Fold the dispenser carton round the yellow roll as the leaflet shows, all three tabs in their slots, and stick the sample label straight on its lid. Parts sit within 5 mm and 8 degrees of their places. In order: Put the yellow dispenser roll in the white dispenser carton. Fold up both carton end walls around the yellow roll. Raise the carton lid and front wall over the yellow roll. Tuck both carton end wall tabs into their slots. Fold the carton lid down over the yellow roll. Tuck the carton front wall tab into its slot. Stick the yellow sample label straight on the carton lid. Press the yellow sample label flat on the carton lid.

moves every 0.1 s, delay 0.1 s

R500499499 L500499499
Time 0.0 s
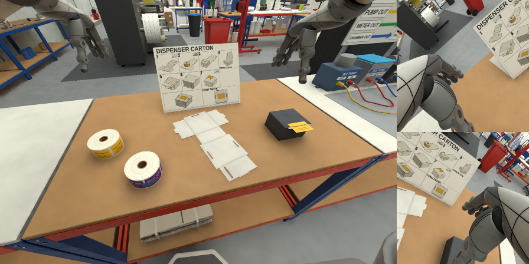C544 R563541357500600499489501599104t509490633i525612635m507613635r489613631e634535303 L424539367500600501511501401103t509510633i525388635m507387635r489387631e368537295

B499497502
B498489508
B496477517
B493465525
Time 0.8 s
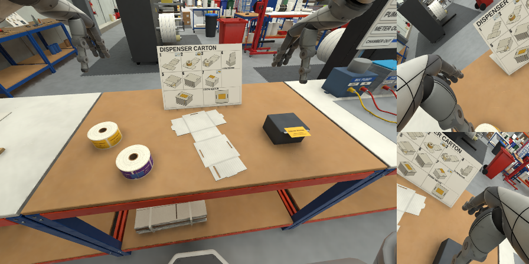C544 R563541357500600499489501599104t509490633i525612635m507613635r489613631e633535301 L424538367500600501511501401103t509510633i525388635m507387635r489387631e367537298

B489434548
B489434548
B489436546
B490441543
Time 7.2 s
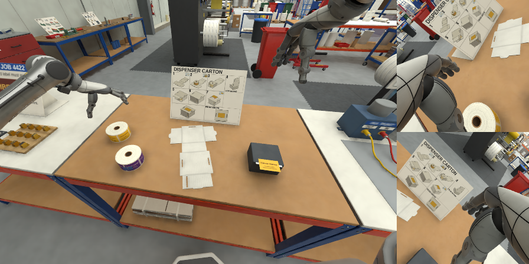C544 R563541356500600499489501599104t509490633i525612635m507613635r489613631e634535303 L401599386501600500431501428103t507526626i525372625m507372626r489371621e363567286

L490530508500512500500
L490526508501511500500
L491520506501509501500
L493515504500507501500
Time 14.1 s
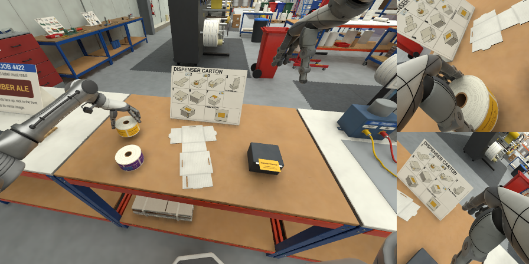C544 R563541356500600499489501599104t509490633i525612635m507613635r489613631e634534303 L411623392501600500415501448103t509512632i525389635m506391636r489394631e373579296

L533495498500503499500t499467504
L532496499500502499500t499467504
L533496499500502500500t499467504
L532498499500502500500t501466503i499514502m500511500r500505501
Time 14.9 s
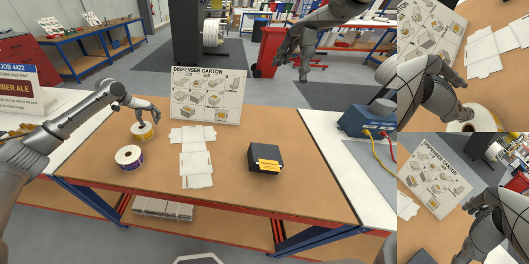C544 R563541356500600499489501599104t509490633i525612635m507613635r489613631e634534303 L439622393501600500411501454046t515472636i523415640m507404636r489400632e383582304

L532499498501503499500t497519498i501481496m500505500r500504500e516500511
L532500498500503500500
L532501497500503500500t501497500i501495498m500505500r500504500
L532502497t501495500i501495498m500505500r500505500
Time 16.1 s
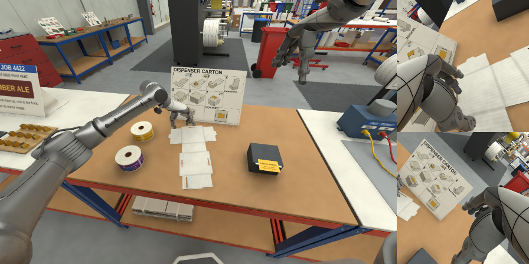C544 R563541356500600499489501599104t509490633i525612635m507613635r489613631e634535302 L481626392501600500406501465065t512487634i525388635m507422636r489415632e405586316

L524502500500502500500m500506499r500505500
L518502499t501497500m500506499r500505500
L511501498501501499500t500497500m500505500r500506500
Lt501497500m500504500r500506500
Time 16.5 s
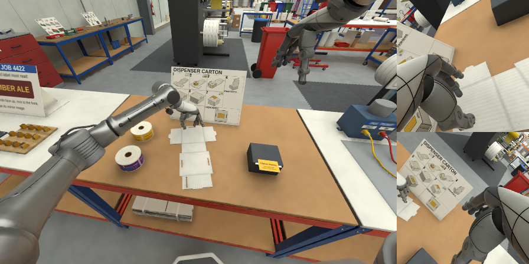C544 R563542356500600499489501599104t509490633i525612635m507613635r489613631e634535302 L492627392501600500406501467057t513483634i525388635m507429635r489421632e413586319

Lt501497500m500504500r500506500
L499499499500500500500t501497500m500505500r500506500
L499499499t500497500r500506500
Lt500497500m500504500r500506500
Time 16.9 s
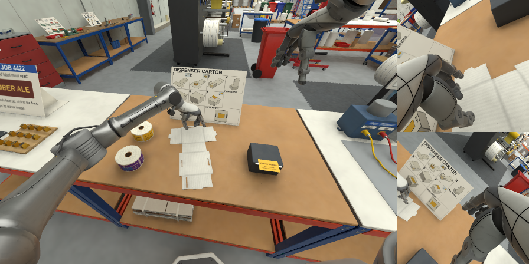C544 R563541356500600499489501599104t509490633i525612635m507613635r489613631e634535303 L493627392501600500405501468051t514479634i525388635m506435635r489429632e413586319

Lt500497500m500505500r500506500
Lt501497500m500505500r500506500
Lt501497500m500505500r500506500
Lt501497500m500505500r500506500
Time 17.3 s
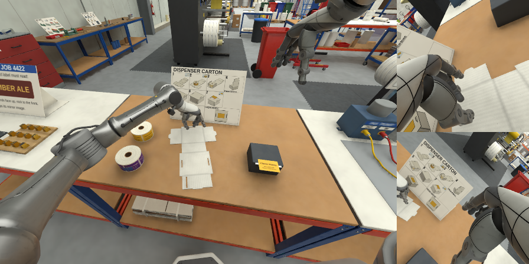C544 R563541356500600499489501599104t509490633i525612635m507613635r489613631e634535302 L493627392501600500405501468045t514476634i525388635m506440635r489436632e413586319

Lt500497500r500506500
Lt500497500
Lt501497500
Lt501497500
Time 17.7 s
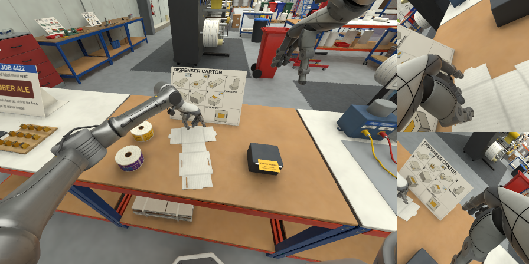C544 R563541356500600499489501599104t509490633i525612635m507613635r489613631e634535302 L493627392501600500405501468039t515472634i525388635m506445635r489443632e413586319

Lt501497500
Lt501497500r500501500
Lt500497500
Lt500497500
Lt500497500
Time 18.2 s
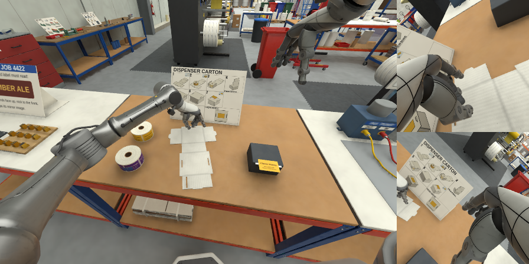C544 R563541356500600499489501599104t509490633i525612635m507613635r489613631e634535302 L493627392501600500405501468034t516467634i525388635m506445635r489445632e413586319

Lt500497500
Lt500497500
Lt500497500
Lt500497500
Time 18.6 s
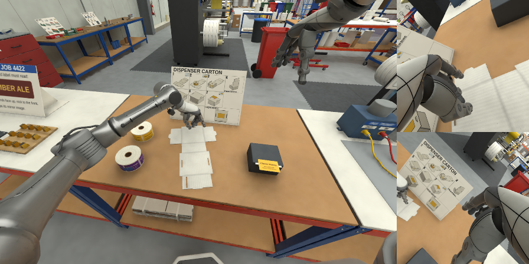C544 R563541356500600499489501599104t509490633i525612635m507613635r489613631e634535302 L493627392501600500405501468031t516464634i525388635m506445635r489445632e413586319

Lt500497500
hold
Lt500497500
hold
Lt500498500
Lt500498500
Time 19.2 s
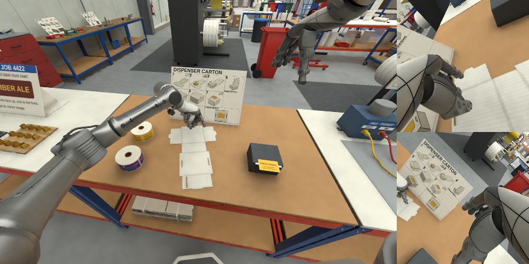C544 R563541356500600499489501599104t509490633i525612635m507613635r489613631e634535302 L493627392501600500405501468026t517459634i525388635m506445635r489445632e413586319

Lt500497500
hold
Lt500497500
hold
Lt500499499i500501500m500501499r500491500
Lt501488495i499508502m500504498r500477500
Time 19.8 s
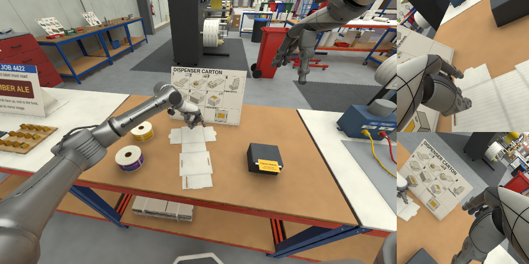C544 R563541356500600499489501599104t509490633i525612635m507613635r489613631e634535302 L493627392501600500405501468023t517456634i525388635m506445635r489445632e413586319

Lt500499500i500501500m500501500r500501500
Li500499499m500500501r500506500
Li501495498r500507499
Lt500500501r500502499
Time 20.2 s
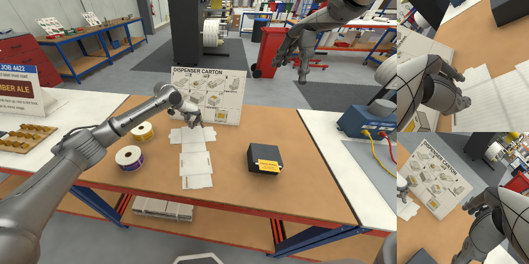C544 R563541356500600499489501599104t509490633i525612635m507613635r489613631e634535302 L493627392501600500405501468017t518454634i524396637m507445636r489439632e413586319

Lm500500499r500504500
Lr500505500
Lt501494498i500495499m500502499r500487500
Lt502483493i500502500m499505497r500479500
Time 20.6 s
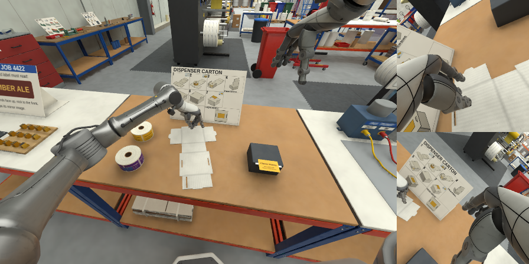C544 R563541356500600499489501599104t509490633i525612635m507613635r489613631e634535302 L493627392501600500405501468017t518454635i525397637m507445635r489443632e413586319

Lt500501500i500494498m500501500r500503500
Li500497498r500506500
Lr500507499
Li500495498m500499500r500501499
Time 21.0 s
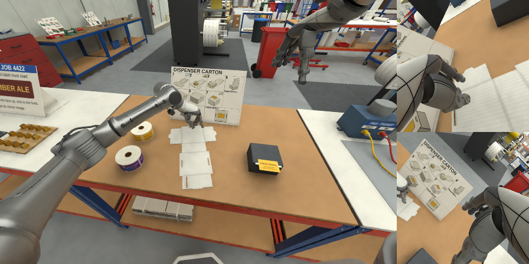C544 R563541356500600499489501599104t509490633i525612635m507613635r489613631e634535302 L493627392501600500405501468011t519449633i524397637m506446635r489437632e413586319

Li500498499m500499500r500503500
Lt499507502i500497499m500496501r500504500
Lt496521504i501494498m501484504r500511492
Lt493543503i501490497m501463504r500521472
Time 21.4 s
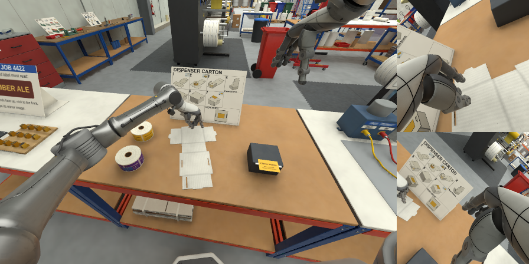C544 R563541356500600499489501599104t509490633i525612635m507613635r489613631e634535302 L493627392501600500405501468015t518453634i524399638m506444636r489441631e413586319

Lt492548499i501489497m500454501r500517454
Lt494536497m500459497r500504453
Lt497522496r501497470
Lm500488497r501498487
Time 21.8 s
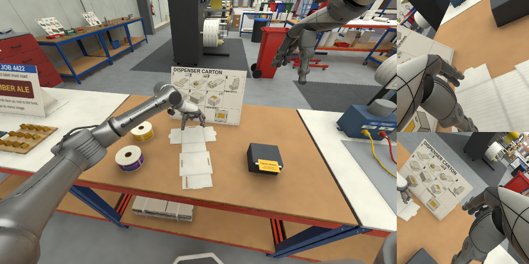C544 R563541356500600499489501599104t509490633i525612635m507613635r489613631e634535302 L493627392501600500405501468094t510503635i525391636m507394637r489458580e413586319

Lm500496499r500500495
L499498499t500499500i501499499m500500499
L493495500t501495501i501502500m500505500
L484492501t501492501i500505500m500508500
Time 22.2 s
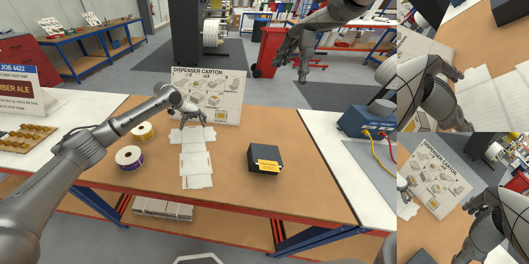C544 R563541356500600499489501599104t509490633i525612635m507613635r489613631e634535302 L493627392501600500405501468102t509508634i525391636m507388635r489457572e413586319

L475489501500499500500t502490500i500506499m500510500
L469487502500498500500t502490500i500503498m500511500
L466488502t501492500m500511500
L466490502500499500500t501492500i500503499m500511500e481491496
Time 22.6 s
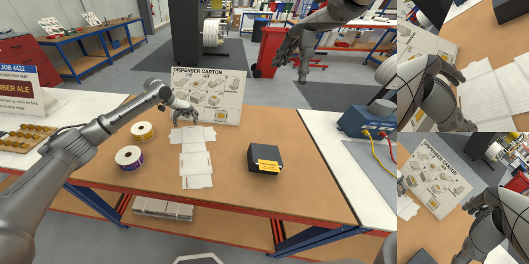C544 R563541356500600499489501599104t509490633i525612635m507613635r489613631e634535302 L482623394501600500406501466079t511496634i525400636m507401635r489457571e407584318

L465493502500498500500t502491500i500507500m500511500
L464495502t502491500i500510500m500505500
L463497502500498500500t500498500i500511500m500505500
L462499502500498500500t500497500i500504500
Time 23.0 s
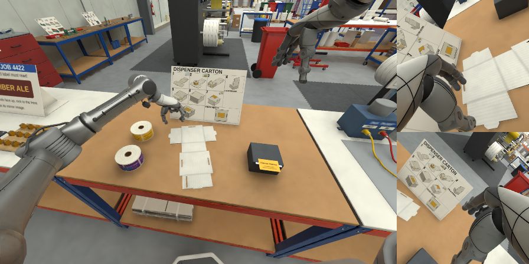C544 R563541356500600499489501599104t509490633i525612635m507613635r489613631e634535303 L467620395501600501407501464060t513486634i525408636m507412635r489457571e398581315

L462499502500498500500i500504500
L462499502499498500500t500496500m500502500
L462500502499498500500t500501500i500501500m500501500
L464501502500498500500t500499500i500501500
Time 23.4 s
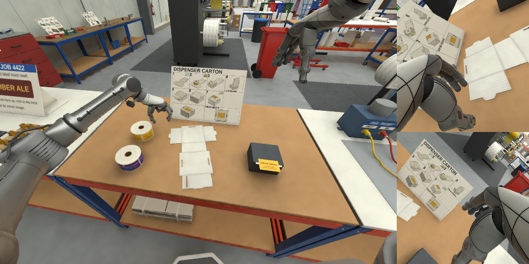C544 R563541356500600499489501599104t509490633i525612635m507613635r489613631e634535303 L451620396502600500408502461054t513484634i525413636m507415635r489457571e391580311

L465503502i500501500m500499500
L469504501t500499500
L475505500
L482505500
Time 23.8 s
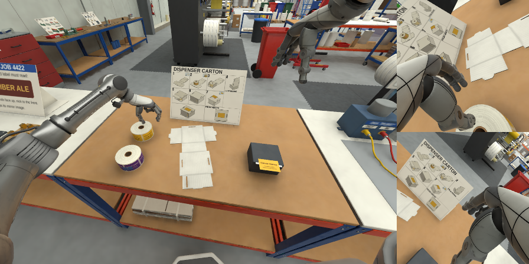C544 R563541356500600499489501599104t509490633i525612635m507613635r489613631e634535303 L437621397502600500408502460053t513484634i525414636m507414635r489457571e386580307

L490502500
hold
hold
L500499498
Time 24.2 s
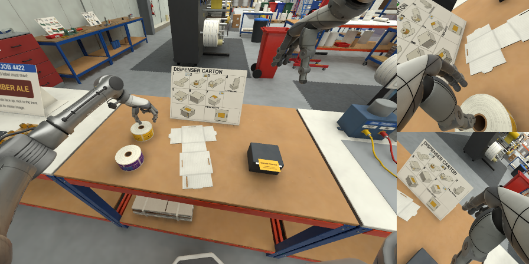C544 R563541356500600499489501599104t509490633i525612635m507613635r489613631e634535303 L434622398502600500408502460054t513484634i525414636m507414635r489457571e385580307

hold
L499502498
L499505498
L499508498
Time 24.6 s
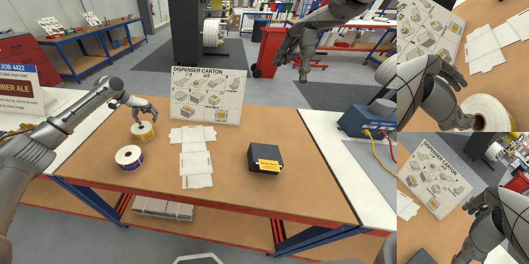C544 R563541356500600499489501599104t509490633i525612635m507613635r489613631e634535303 L433623397501600500408501460054t513484634i525414636m507414635r489457571e385580306

L499509498
L500510498
L500509498
L500508498
